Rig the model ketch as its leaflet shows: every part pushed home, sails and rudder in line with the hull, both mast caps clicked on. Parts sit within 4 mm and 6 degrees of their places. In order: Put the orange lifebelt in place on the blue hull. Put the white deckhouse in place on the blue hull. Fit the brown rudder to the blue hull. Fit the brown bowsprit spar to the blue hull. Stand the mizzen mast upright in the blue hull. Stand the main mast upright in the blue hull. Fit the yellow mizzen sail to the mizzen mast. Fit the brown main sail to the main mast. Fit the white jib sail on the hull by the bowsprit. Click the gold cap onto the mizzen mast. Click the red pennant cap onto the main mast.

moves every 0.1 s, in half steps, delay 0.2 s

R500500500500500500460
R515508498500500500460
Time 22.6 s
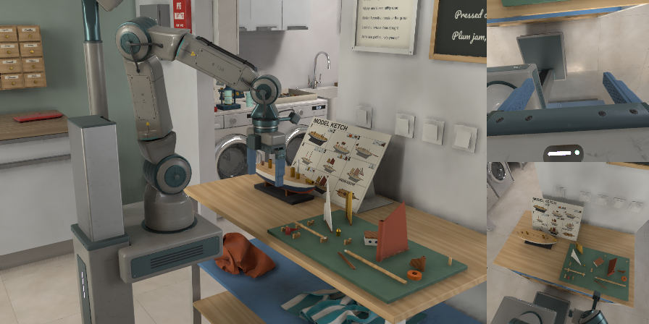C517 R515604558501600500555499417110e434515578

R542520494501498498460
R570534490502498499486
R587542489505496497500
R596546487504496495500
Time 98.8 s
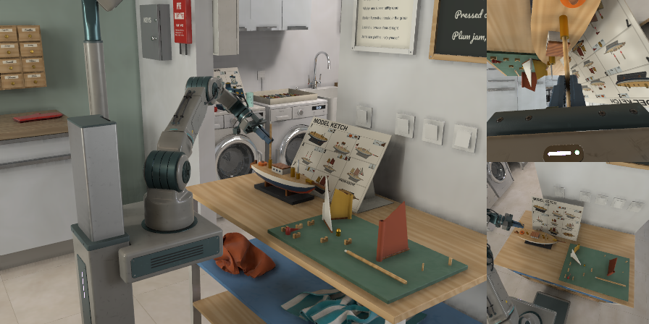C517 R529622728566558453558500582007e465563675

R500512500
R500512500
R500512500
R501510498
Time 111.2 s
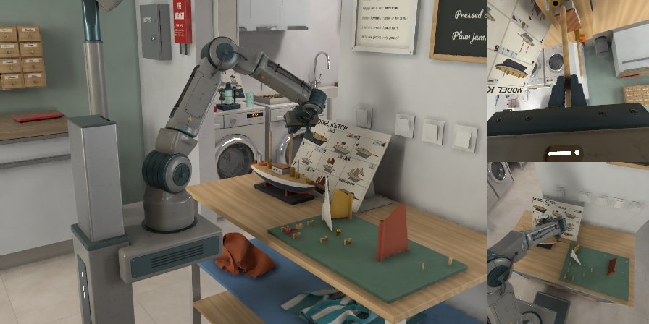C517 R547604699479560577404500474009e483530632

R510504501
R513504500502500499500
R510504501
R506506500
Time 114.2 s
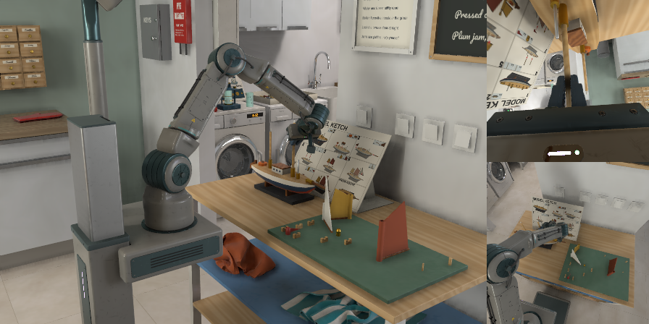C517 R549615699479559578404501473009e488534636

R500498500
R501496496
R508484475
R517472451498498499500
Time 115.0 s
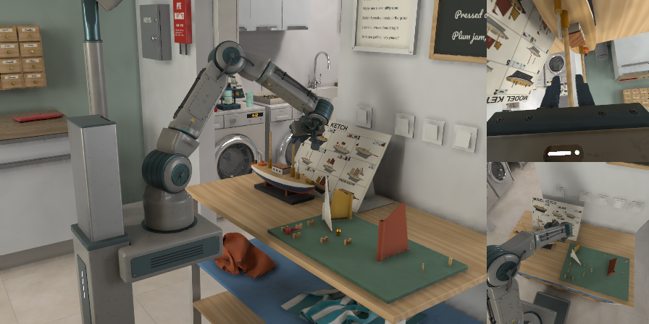C517 R553612689476562575405501468024e491535633

R523512451484464491500
R523512453484464491500
R522512455485464489500e530532511
R522512455485462487500e528532513
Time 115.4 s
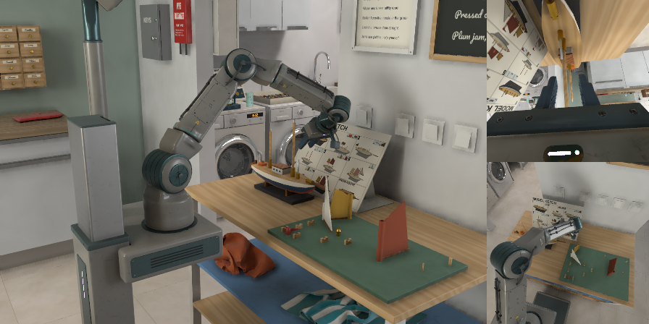C517 R557614679463571560415501447034e498539634

R522512456487462488500
R521510458488464486500
R524510457488464486500
R523510459490464484500
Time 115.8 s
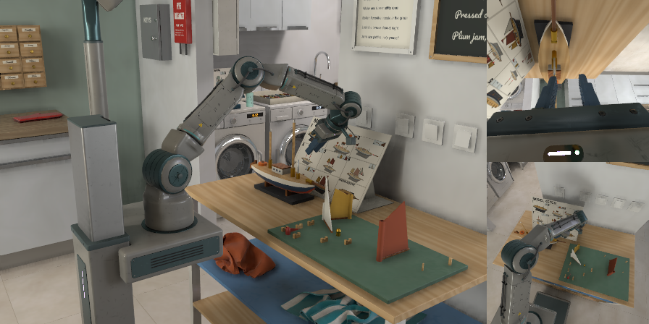C517 R562617669455580539434500425034e504547636

R523512459490464484500
R525512460490464484500
R525512460493464483500
R527514458493464483500
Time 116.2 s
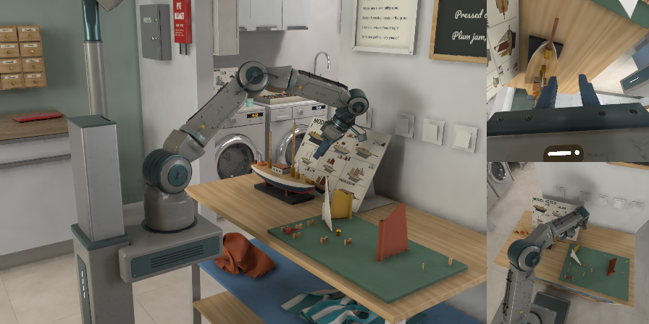C517 R567619661457587522455500410034e507550636

R526514458495464482500
R527514458495462482500
R529516459498462480500
R530520457498464480500
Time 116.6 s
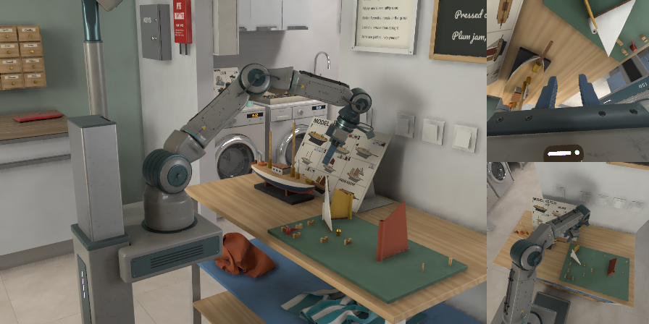C517 R572621653462592509476499403034e508550636

R531524455500464481500e496496501
R532528456500464481500
R528536463500472485500
R521538473500482492500
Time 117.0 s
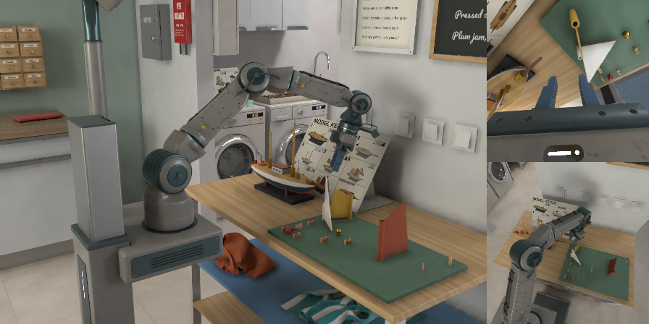C517 R578626643475597498506499400034e507549636

R511526485501492496500
hold
R500500500
hold
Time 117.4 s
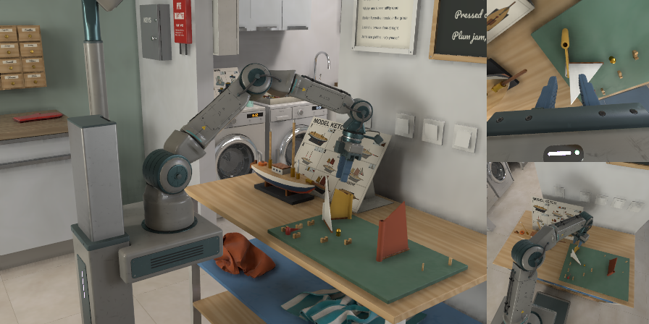C517 R582632639481598496517499402034e508550635

hold
R500530500
R498558499
R500574500
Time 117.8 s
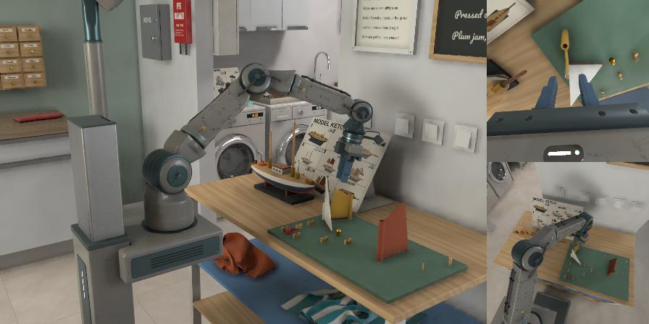C517 R582632639481598496517499401034e508550635

R500568500
R498556499
R500542500
R500522500
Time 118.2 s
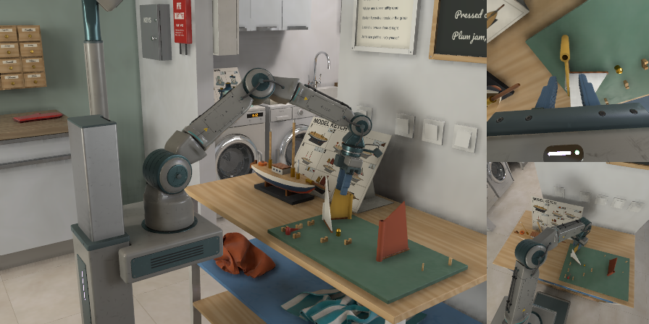C517 R582646638481598496517499401034e512555637

hold
hold
hold
hold
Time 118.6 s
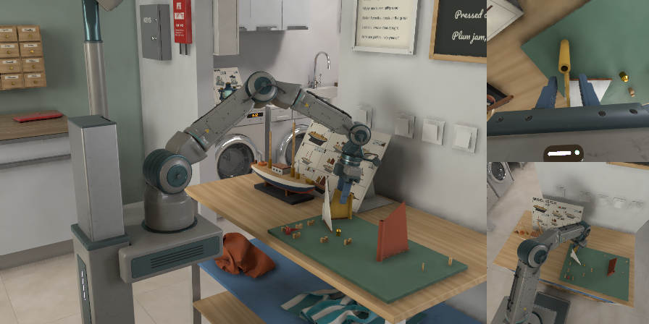C517 R582650638481598496517499401034e512557637

R500500500500500500466
hold
hold
hold
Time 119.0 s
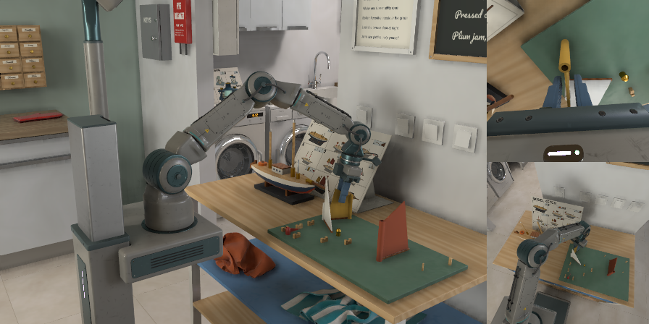C517 R582650638481598496517499401004e512557637

hold
hold
R500470500
R499438504
R494414521500506500500
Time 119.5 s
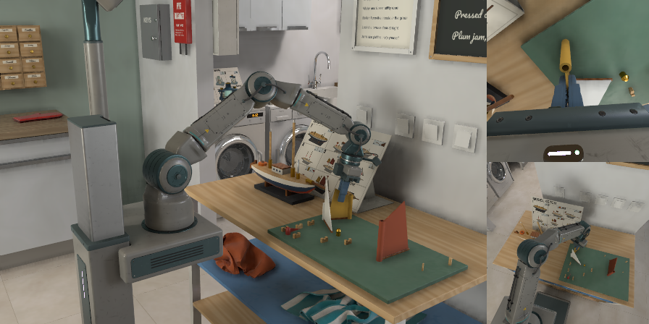C517 R582650638481598496517499401002e512557637

R487412544499512502500
R483422570499520504500e477490522
R478432587498524506500
R474446599498528506500
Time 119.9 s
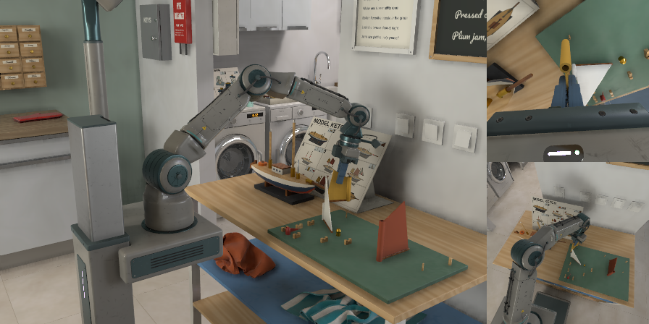C517 R580633644481598497512499401002e508551636

R475450603500530506500
R472454604502532507500
R472456604502532507500
R468456605500534506500
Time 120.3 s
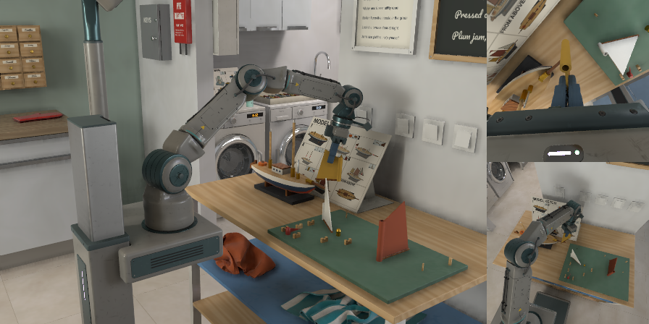C517 R575622664477597501492499400002e505552642

R465456602502536507500
R459454600503536505500
R454454595503536505500
R449452593503536505500
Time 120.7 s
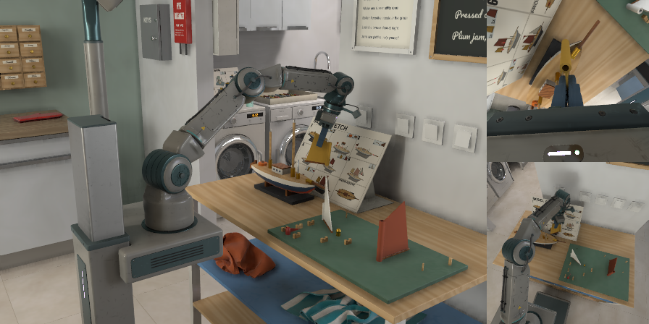C517 R569613686474596508468499405002e503554647

R443454591505536506500
R438452588505536506500e458482523
R431452581505534506500e451478523
R428452578503532503500
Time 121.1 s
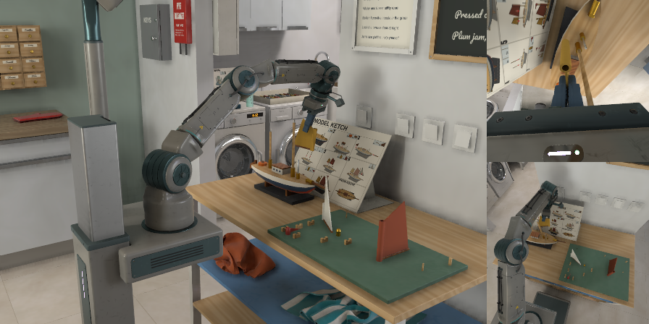C517 R556603707474595518442500418002e496552652

R425454573503530503500
R424454571503528503500
R425456569503526503500
R431460562503522503500
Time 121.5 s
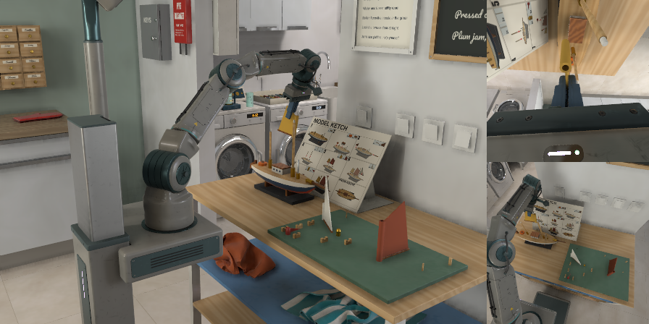C517 R544594721476594525428500431002e488549655

R440466553503516503500
R457482539502508501500
R470498529
R483504514500500500500
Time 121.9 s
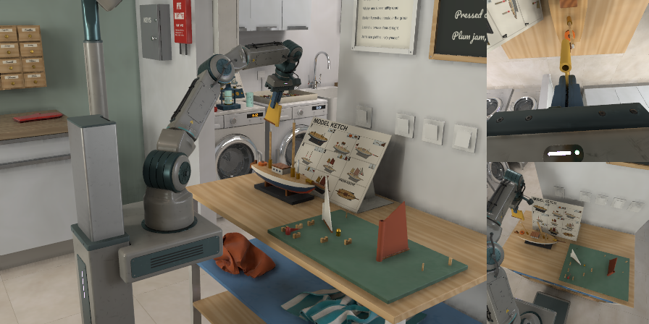C517 R530587733478593530419500442002e479545656

R494502505
hold
hold
hold
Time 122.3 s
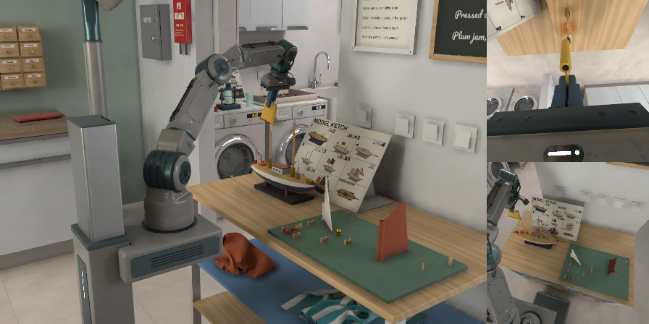C517 R527587736479593531419500442002e477545657

R499500498
R495502494502502501500
R492504491
R491504489502502499500
R493504489
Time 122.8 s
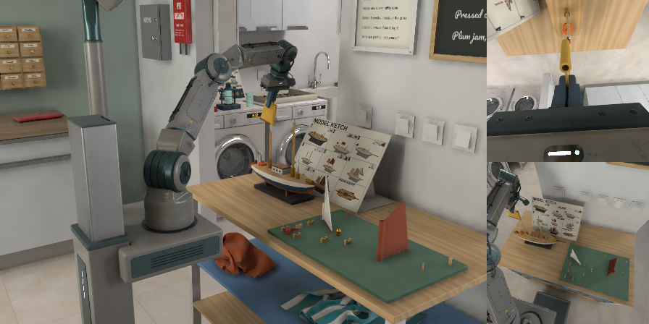C517 R527588735479592531418501443002e476544657

R496506493
R499508498
R500512500
R500512500
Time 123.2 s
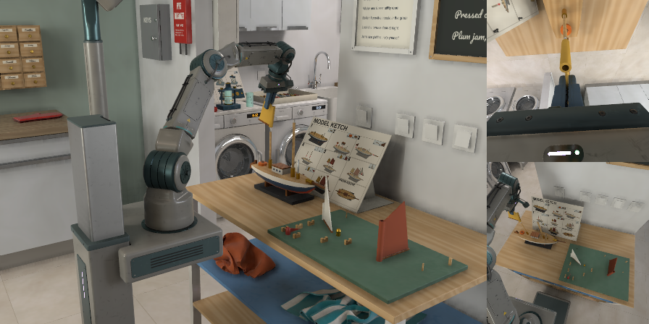C517 R526589733479592532418502443002e473541655

R500512500
R500512500
R501512498
R501510498
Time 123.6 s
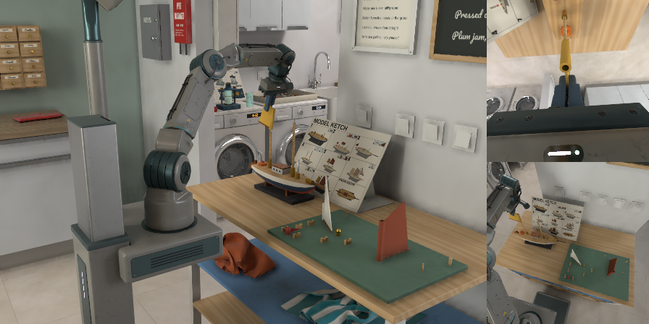C517 R526591734479592532418502443002e472541655

R502510499
R502512499
R500512500496502499500
R497508503493502496500
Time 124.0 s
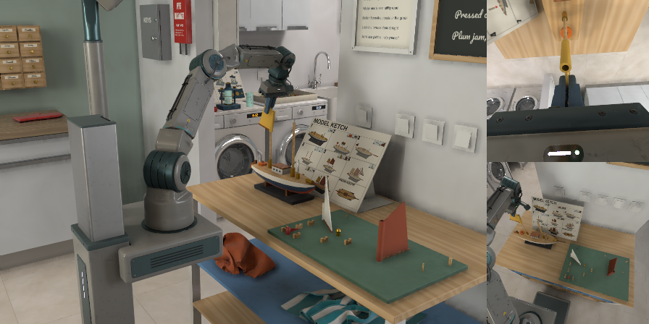C517 R526594733479592532418502443002e472541656

R494504506490500493500
R496504507490500491500
R496504507490500493500
R496506505490500493500
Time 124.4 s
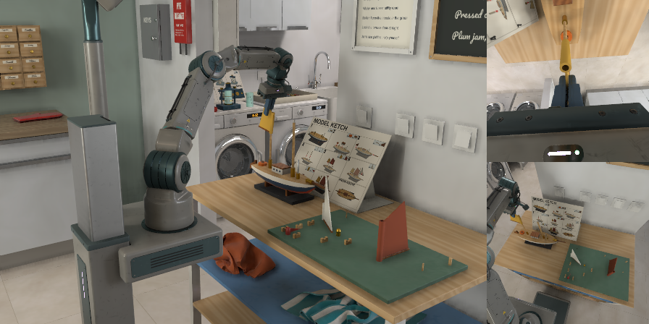C517 R525595734483595527418502443002e471543658

R496508505490500493500
R496506507490500493500
R494506506490500493500
R497508503e491512514
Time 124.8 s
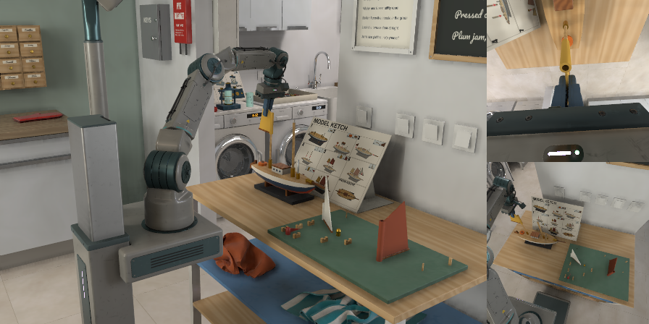C517 R524596735488597521418502443002e470545660

R499506502
hold
R500502500
R500502500
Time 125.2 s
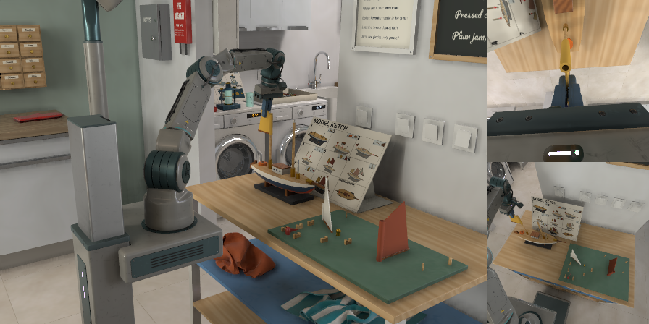C517 R524597736490598517418502443002e469547662

hold
hold
R500518500
R500548500
R500576500
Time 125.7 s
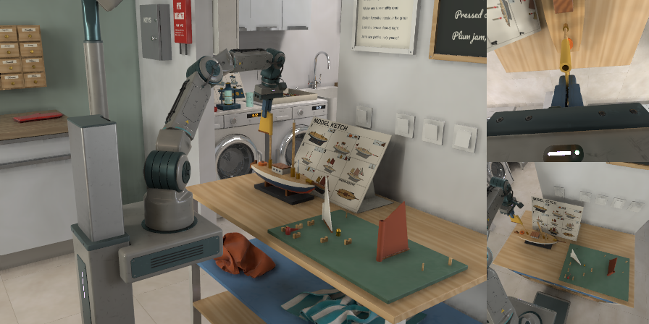C517 R524598736490598517418502443002e469547663

R502590501
R502586501
R500574500
R502554499
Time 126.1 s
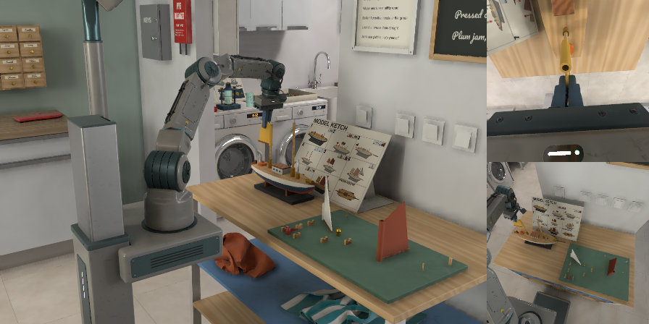C517 R524611736490598517418502443002e467548664

R502538499
R502522501
R502510501
hold
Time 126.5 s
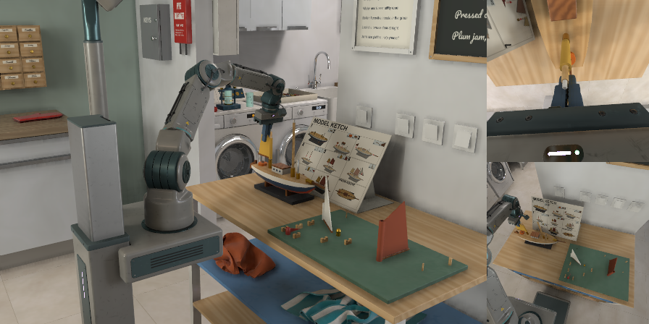C517 R524623736490598517418501443002e467551666

hold
R502506501
R502504501500500500515
hold
hold
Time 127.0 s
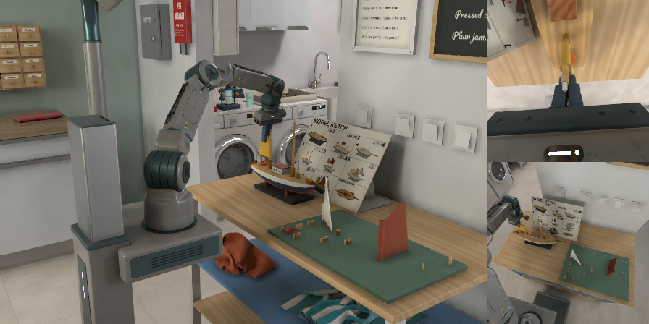C517 R524623736490598517418502443002e467551666

R498496499
R498492499
R500468500
R501438498e498488493
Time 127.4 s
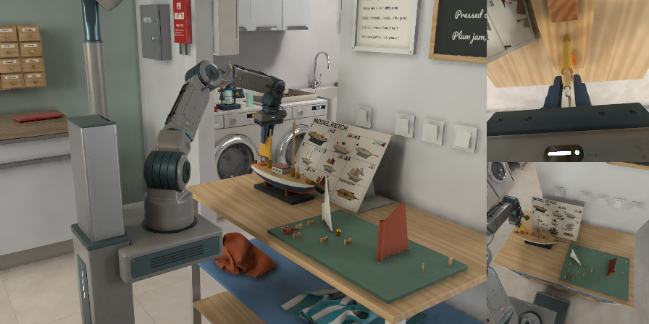C517 R524623736490598517418502443017e467551666

R501408496500498500500e500484487
R501396490500496500500e506480481
R507400464500492500500e507468469
R516416434498486499517
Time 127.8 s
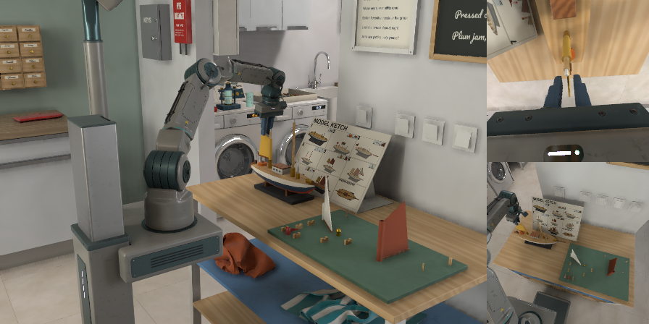C517 R524613736490598517418502443017e467549665

R522446406498480499500
R526474395496478499500
R526498387497476497500
R526508387497474497500
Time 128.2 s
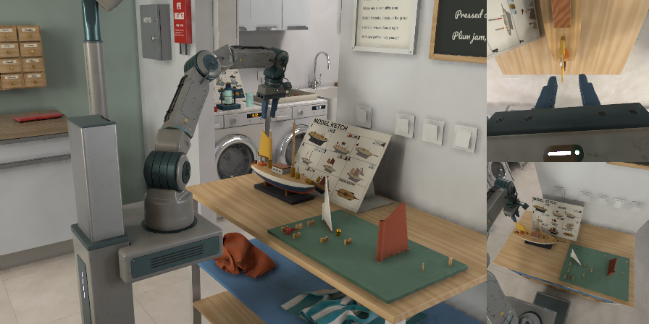C517 R527596725489598515423502436034e467541657

R527514385497474497500
R530518388497474497500e499468456
R530520388497472497500e500472458
R528518387497470497500e503476457
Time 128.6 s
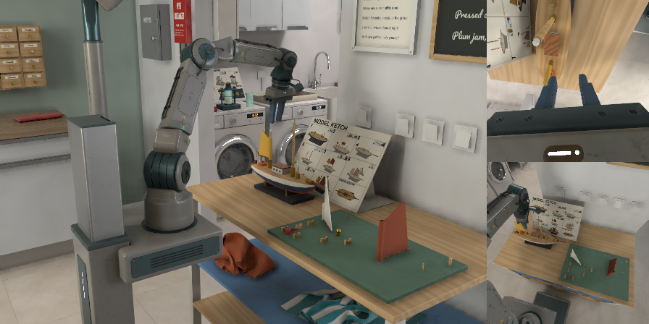C517 R532596702489599512436502424034e466531645

R529518385497470497500
R531518386497470497500
R532518388497468495500
R536518390497468495500
